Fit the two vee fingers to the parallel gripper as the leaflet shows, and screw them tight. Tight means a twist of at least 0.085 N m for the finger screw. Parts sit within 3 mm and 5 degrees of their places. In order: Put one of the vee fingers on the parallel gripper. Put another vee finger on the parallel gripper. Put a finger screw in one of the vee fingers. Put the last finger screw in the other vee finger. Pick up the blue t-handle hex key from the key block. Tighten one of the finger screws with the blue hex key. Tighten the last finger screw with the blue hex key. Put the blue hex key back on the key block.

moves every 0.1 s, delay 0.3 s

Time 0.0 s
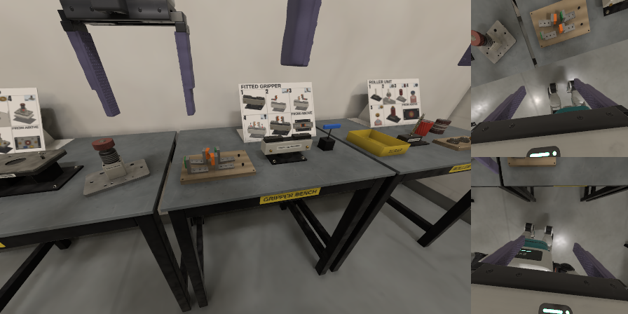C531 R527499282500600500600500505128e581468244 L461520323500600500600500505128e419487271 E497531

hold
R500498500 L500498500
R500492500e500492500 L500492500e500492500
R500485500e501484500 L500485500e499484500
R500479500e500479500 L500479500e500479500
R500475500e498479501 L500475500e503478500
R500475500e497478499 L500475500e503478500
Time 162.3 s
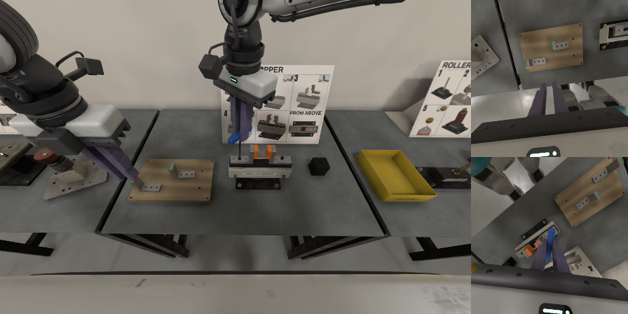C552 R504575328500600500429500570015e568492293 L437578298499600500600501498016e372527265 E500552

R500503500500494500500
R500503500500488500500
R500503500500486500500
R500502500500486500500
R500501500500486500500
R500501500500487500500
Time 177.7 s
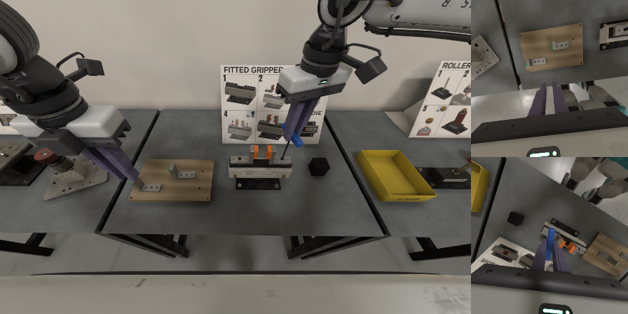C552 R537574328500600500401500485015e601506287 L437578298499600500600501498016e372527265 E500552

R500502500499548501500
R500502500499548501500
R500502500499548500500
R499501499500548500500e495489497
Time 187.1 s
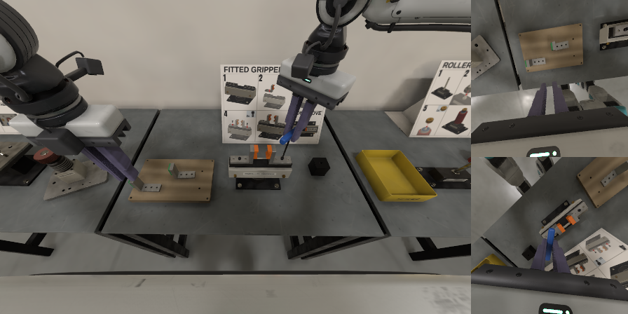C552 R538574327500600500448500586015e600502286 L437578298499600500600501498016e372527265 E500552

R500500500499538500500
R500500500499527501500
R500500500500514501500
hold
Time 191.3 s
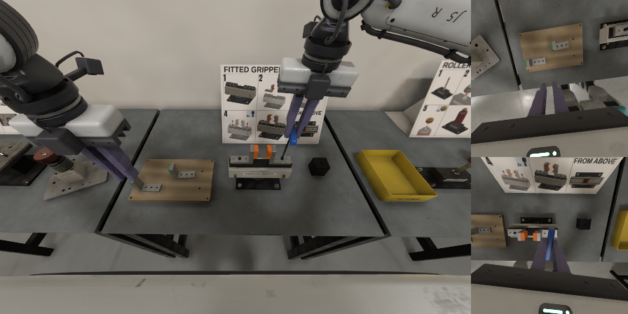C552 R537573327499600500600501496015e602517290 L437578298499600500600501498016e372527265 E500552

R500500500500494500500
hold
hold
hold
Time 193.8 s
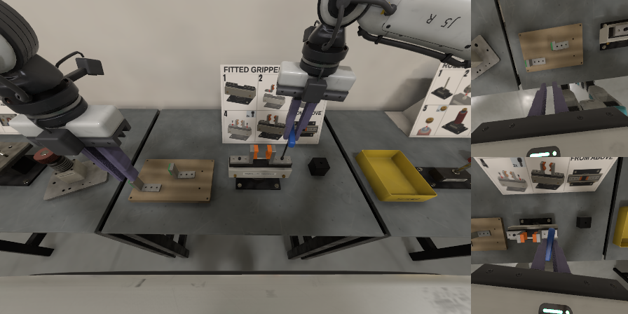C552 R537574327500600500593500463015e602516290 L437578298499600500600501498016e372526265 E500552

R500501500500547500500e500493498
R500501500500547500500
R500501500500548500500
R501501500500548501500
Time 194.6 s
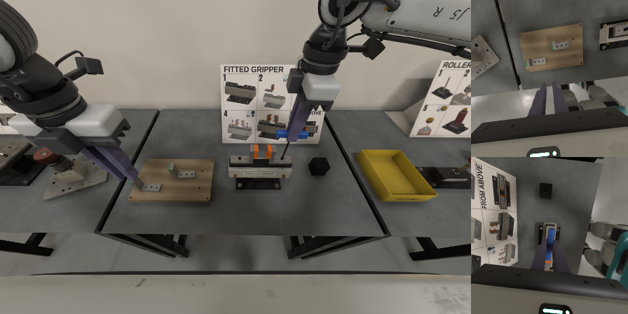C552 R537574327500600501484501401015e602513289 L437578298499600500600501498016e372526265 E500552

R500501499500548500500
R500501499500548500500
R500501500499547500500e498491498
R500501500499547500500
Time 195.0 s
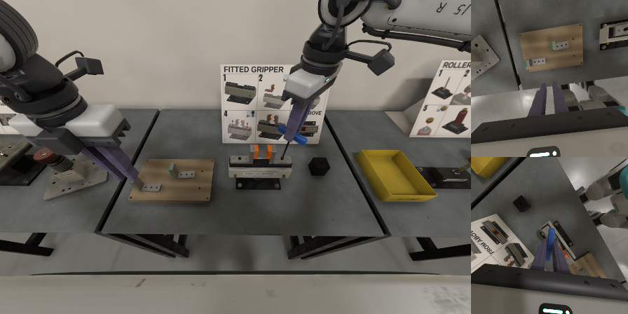C552 R537574327500600500423500436015e602510288 L437578298499600500600501498016e372526265 E500552

R500501499500548500500
R500501499500548500500
R500501500499548500500
R500501500499548500500
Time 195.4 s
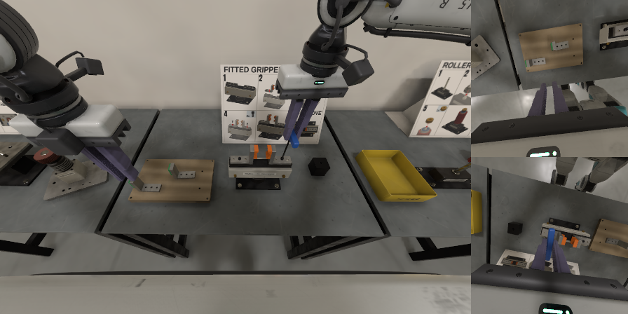C552 R537575327500600501401500512015e601507287 L437578298499600500600501498016e372527265 E500552

R500501499500547500500e497490497
R500501499500547500500
R500501499499548500500
R500501500499548500500
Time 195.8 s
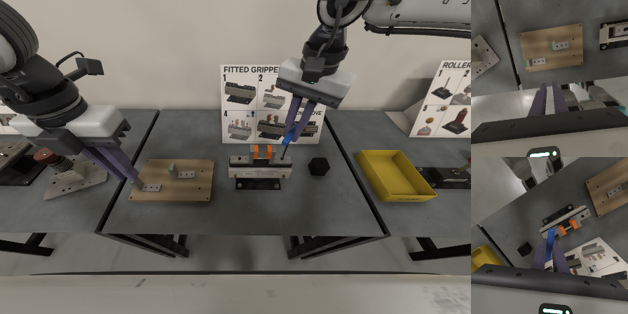C552 R537575327500600501434500575015e601503286 L437578298499600500600501498016e372527265 E500552

R500501500499546500500
R500500499500537500500
R500500499500527500500
R500500500499515500500
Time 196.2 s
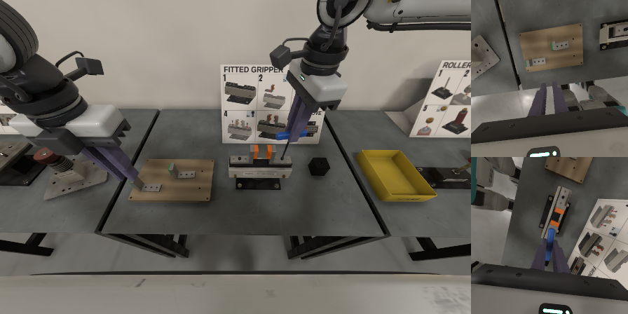C552 R537575327500600500490500600015e600501285 L437578298499600500600501498016e372527265 E500552

hold
hold
hold
R500499499
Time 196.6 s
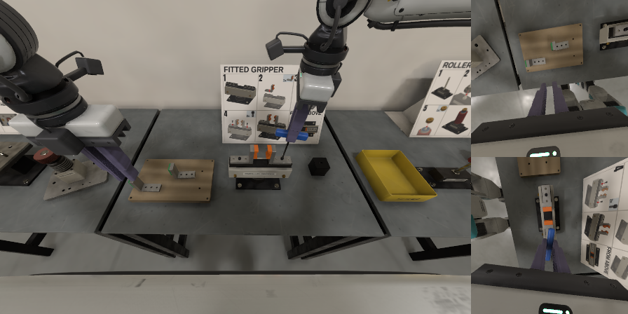C552 R537575327500600500524500597015e599499285 L437578298499600500600501498016e372527265 E500552

R500497499
R500495500
R500494500
R500496500500500500500
R500499500500498500500
R500500500500488500500e500499499
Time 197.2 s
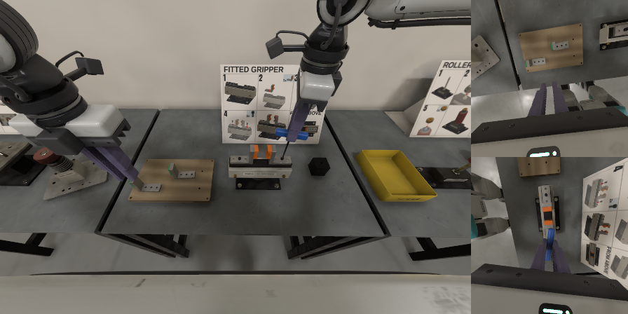C552 R537573327500600500524500597015e599499285 L437578298499600500600501498016e372526265 E500552

R500500500500476500500
R500500500500462500500
R500500500500451500500
R500501500500446500500
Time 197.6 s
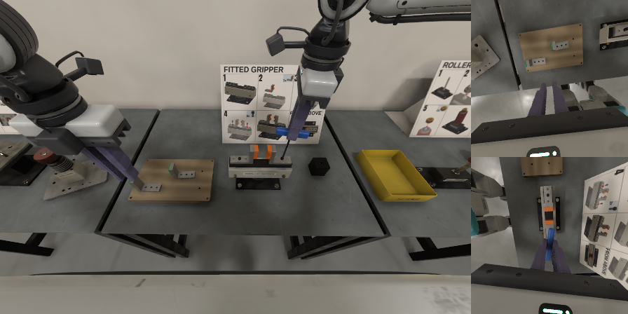C552 R537573327500600500517500599015e599498285 L437578298499600500600501498016e372526265 E500552

R500501500501445500500
R500500500501446500500e502507502
R500499500500446500500
R500499501500445500500
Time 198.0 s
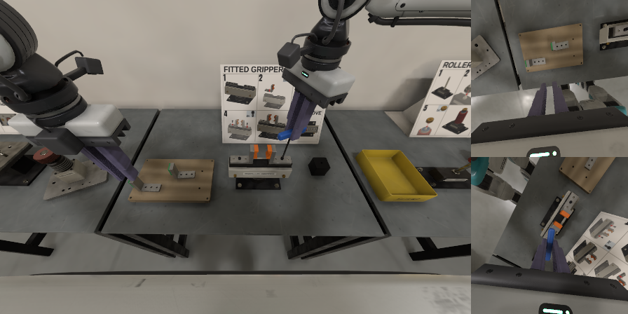C552 R537573327500600500451500587015e600502286 L437578298499600500600501498016e372526265 E500552

R500500501500445500500
R500500500500445500500e501506502
R500500499500445500500
R500500499500445500500
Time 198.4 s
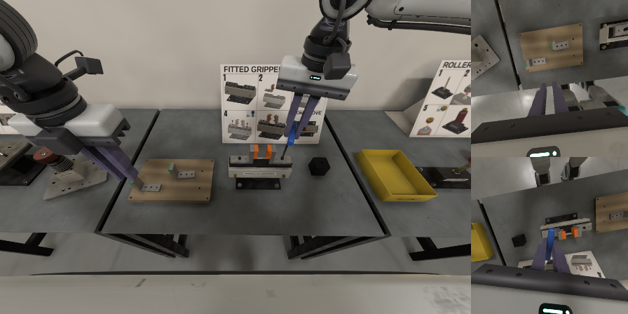C552 R537573327500600500403500523015e601506287 L437578298499600500600501498016e372526265 E500552

R500501500500445500500
R500500501500445500500
R500500500500445500500e500504502
R500500500500445499500
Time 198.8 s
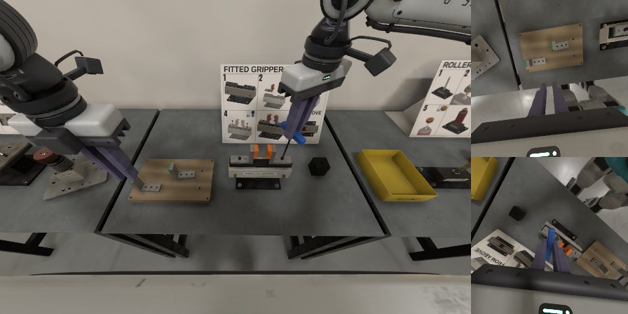C552 R537573327500600500418500443015e602509288 L437578298499600500600501498016e372526265 E500552

R500500500500445499500
R500500500500445500500
R500500500500445500500
R500500500500445500500e500504501
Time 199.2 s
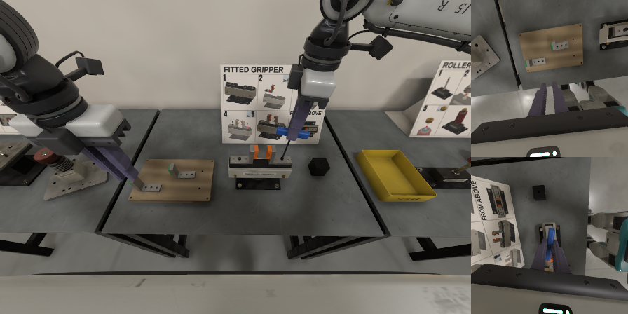C552 R537573327500600500497500400015e602513290 L437578298499600500600501498016e372527265 E500552

R500500500500445500500
R500500500500445500500
R500500499500445499500
R500500500500445499500
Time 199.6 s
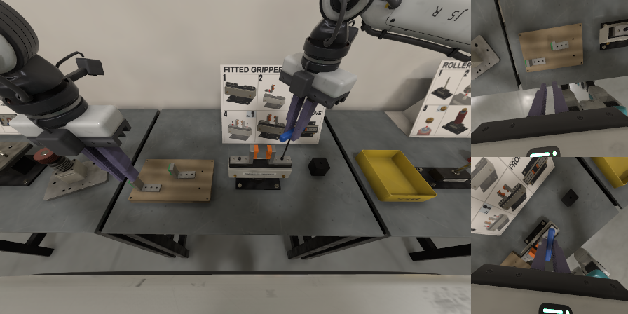C552 R537573327500600501572501430015e602516290 L437578298499600500600501498016e372527265 E500552

R500500500500446500500e500503501
R500500500500456500500
R500500500500469500500
R500500500500483500500
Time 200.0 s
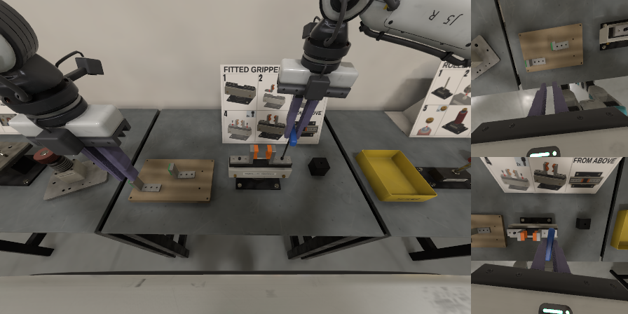C552 R537573327500600500600500506015e602519291 L437578298499600500600501498016e372526265 E500552

hold
hold
hold
hold
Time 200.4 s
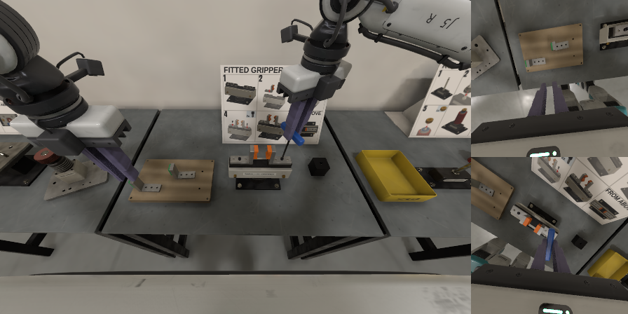C552 R537573327499600500590501543015e602520291 L437578298499600500600501498016e372527265 E500552

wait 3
R500500500
R500501500
R500503500
R500504500
R500503500
R500503500
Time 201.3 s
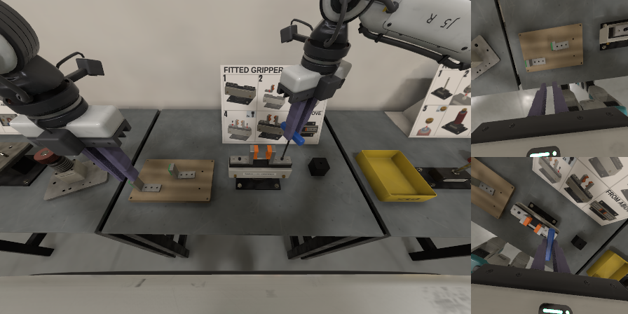C552 R537574327499600500590500544015e602520291 L437578298499600500600501498016e372527265 E500552

hold
hold
R500501500500509500500
R500501500500521500500
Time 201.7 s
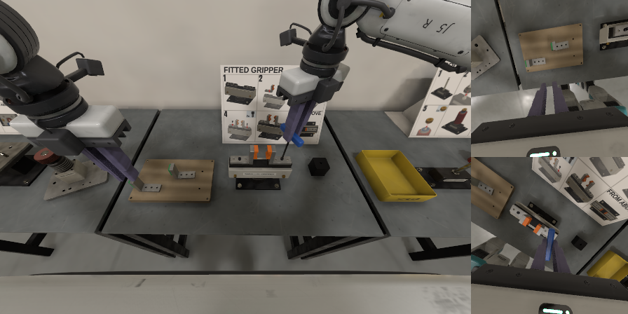C552 R537575327500600500590500544015e602520291 L437578298499600500600501498016e372527265 E500552

R500501500500534500500
R500501500500543500500e500494498
R500501500500546500500
R500501500500547500500
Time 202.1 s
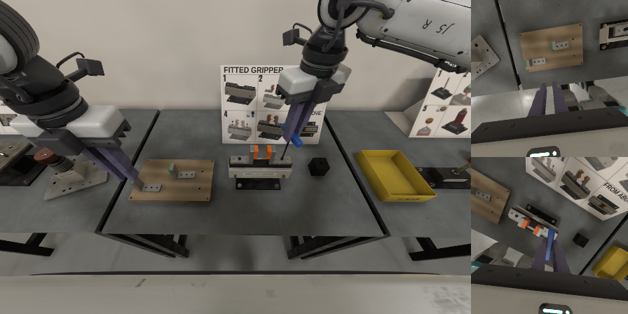C552 R537575327500600500597500523015e602520291 L437578298499600500600501498016e372527265 E500552

R500501500500548500500
R500501500500548500500
R500501500500548500500e500494498
R500501500500548501500
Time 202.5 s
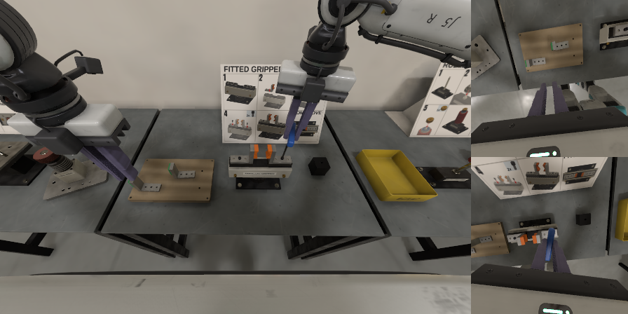C552 R537574327500600501589500455015e602517290 L437578298499600500600501498016e372526265 E500552

R501501500500547501500
R501501500500547500500
R500501500499548500500
R500501500499548500500e499492499
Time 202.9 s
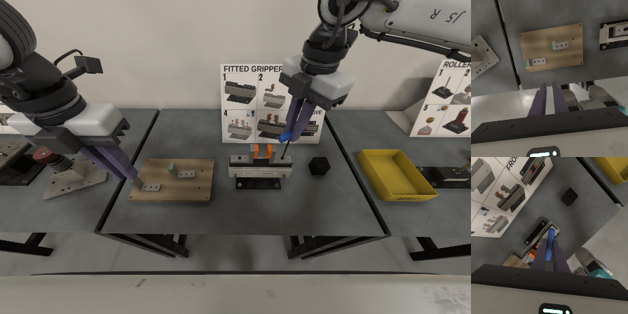C552 R537574327500600501545501411015e602515290 L437577298499600500600501498016e372526265 E500552

R500501500500548500500
R500501500500548500500
R500501500500547500500
R500500500500547500500
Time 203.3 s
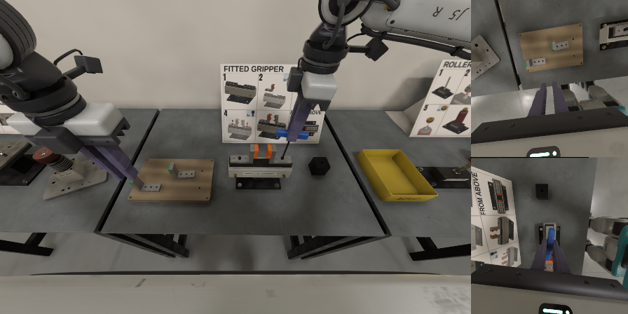C552 R537575327500600500467500406015e602513289 L437578298499600500600501498016e372526265 E500552

R500500500500548500500e499492498
R500500500500548500500
R500500500500547500500
R500500500500547500500
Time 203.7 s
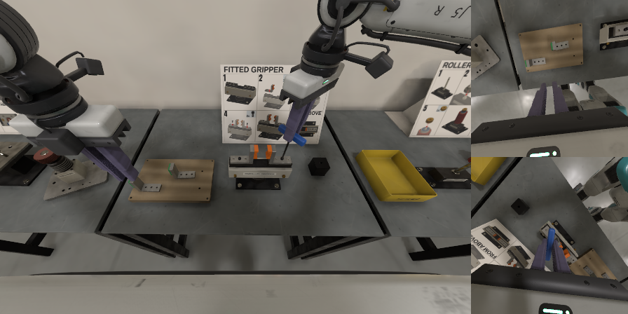C552 R537575327500600501413500451015e602510288 L437578298499600500600501498016e372526265 E500552

R500500500500548500500e498492497
R500500500500548500500
R500500500500548500500
R500500500500547500500
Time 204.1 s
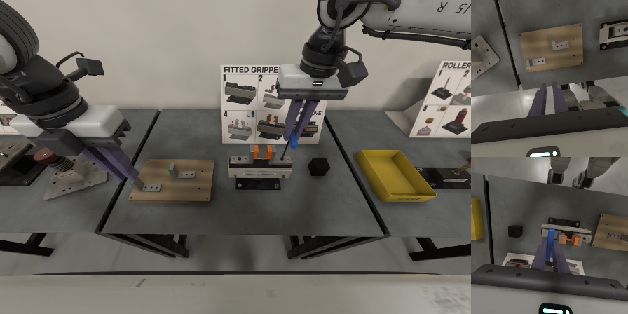C552 R537575327500600501402500521015e601507287 L437578298499600500600501498016e372527265 E500552

R500500500500547500500
R500500500500548500500e497490497
R500500500500548500500
R500500500500546500500
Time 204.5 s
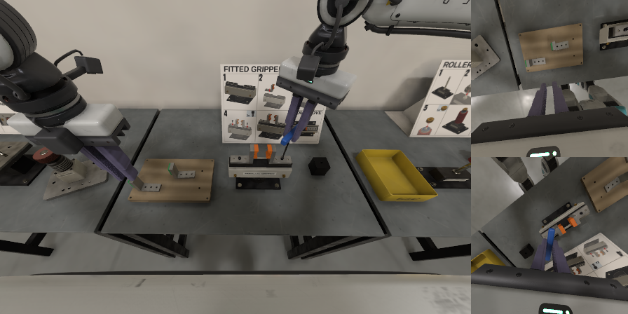C552 R537574327500600500433500575015e601505287 L437578298499600500600501498016e372526265 E500552

R500500500500537500500
R500500500500527500500
R500500500500515500500
hold
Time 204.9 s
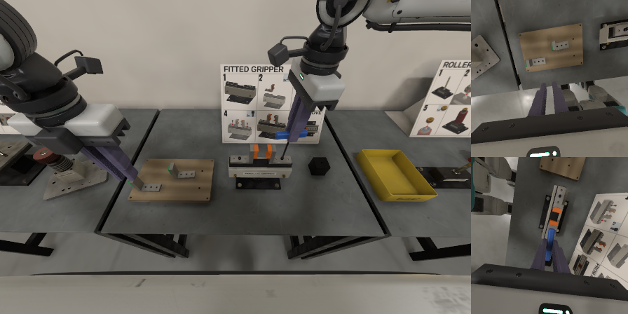C552 R537575327500600500498500600015e600501286 L437578298499600500600501498016e372526265 E500552

hold
R500499500
R500497500
R500495500
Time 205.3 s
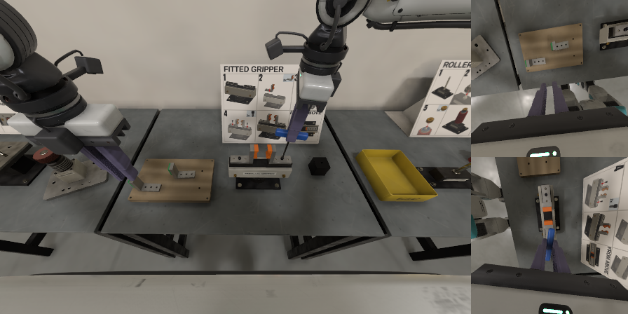C552 R537575327500600500524500597015e599500285 L437578298499600500600501498016e372526265 E500552

R500494500
hold
R500500500500498500500
R500500500500489500500
R500500500500476500500
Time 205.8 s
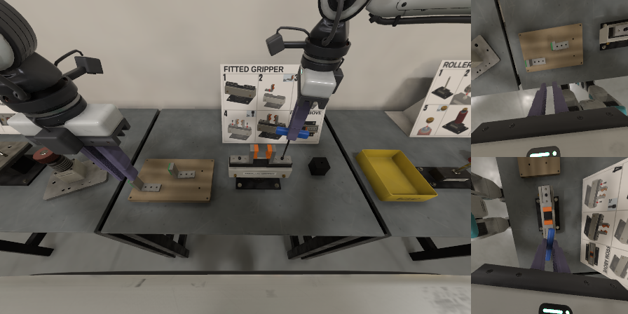C552 R537573327500600500524500597015e599500285 L437578298499600500600501498016e372526265 E500552

R500500500500462500500e502505502
R500500500500451500500
R500500500500446500500
R500501500500445500500
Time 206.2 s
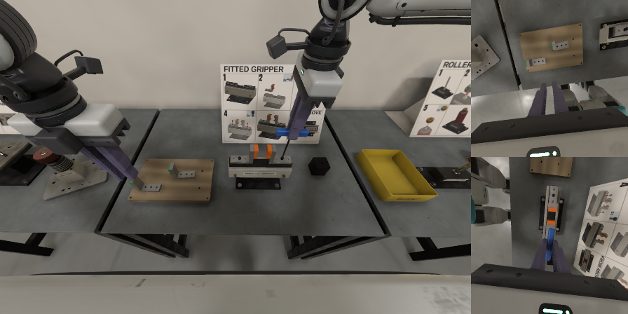C552 R537573327500600500498500600015e600501285 L437578298499600500600501498016e372526265 E500552

R500500500500445500500
R500500500500445500500e501506502
R500500500500445500500
R500500500500446500500
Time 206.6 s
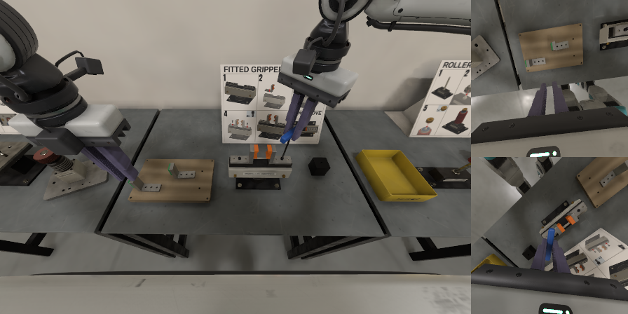C552 R537573327500600500420500560015e601506287 L437578298499600500600501498016e372526265 E500552

R500500500500446500500
R500500500500445500500
R500500500501444500500e501505502
R500500500500445500500
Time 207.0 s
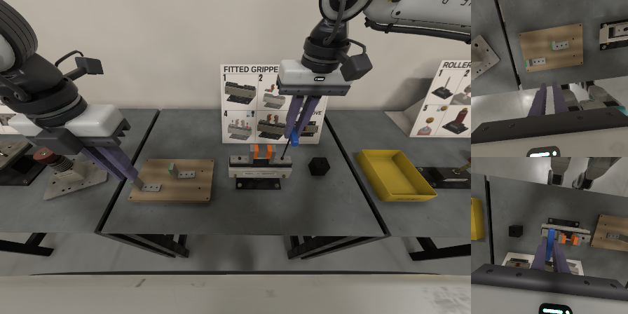C552 R537573327500600500400500492015e601508288 L437578298499600500600501498016e372526265 E500552

R500499500500445500500
R500500500500445500500
R500500500500445500500
R500500500500445500500e500504501
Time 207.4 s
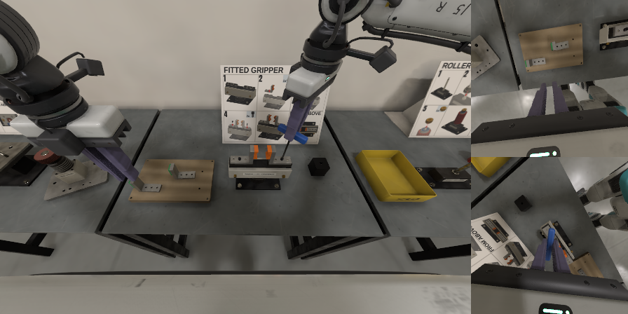C552 R537574327500600500439500421015e602512289 L437578298499600500600501498016e372527265 E500552

R500499500500445500500
R500500499500445499500
R500500500500445499500
R500500500500445500500
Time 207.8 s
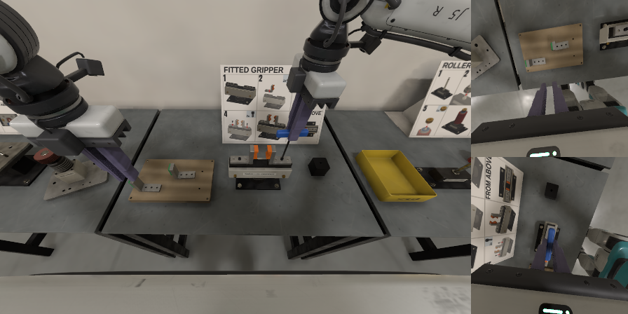C552 R537573327499600500528501404015e602515290 L437578298499600500600501498016e372527265 E500552

R500500500500445500500e501503500
R500500500500445500500
R500499500500445500500
R500500500500447499500
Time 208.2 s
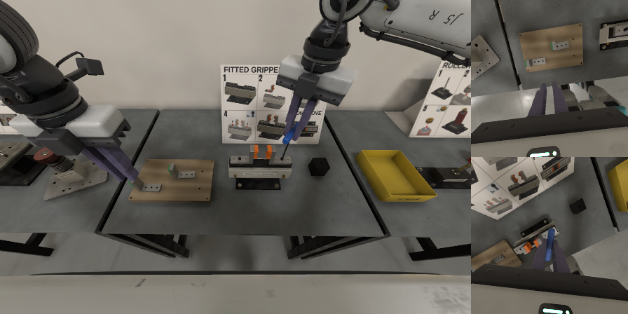C552 R537573327500600500585501447015e602517290 L437578298499600500600501498016e372527265 E500552

R501500500500456499500
R500500500500468500500
R500500500500483500500
hold
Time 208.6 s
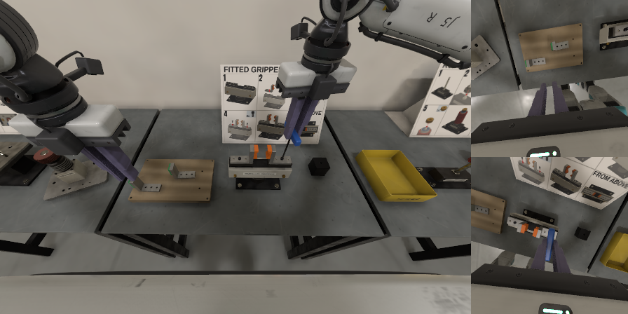C552 R537573327500600500597500523015e602519291 L437578298499600500600501498016e372527265 E500552

hold
hold
hold
hold
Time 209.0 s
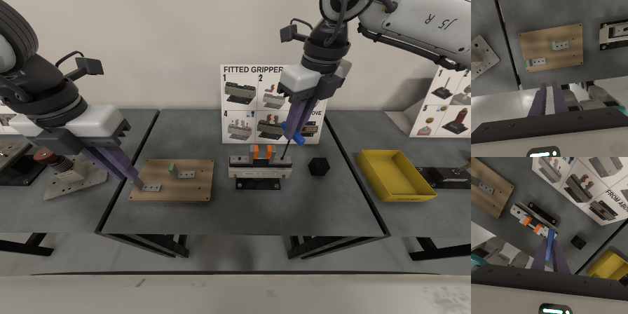C552 R537573327500600500590500544015e602520291 L437578298499600500600501498016e372527265 E500552

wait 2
R499500500
R499501501
R500503501
R500504500
R500504499
R500504500
hold
